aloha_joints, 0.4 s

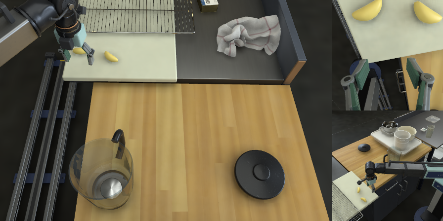R joints 39 95 116 120 0 -95 -29, 587 -440 89, 0 0 -100, -18 -98 0, 68. Torso joints 680. Base. Camera -13 -676 792, 50 -5 -86, -2 -100 5
[0.686, 1.652, 0.116, 0.120, 0.000, -1.651, -0.509, 0.70, 0.680, 0.000, 0.000, 0.000]

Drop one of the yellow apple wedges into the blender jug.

[0.653, 1.670, 0.126, 0.129, -0.002, -1.669, 0.100, 0.60, 0.680, 0.000, 0.000, 0.000]
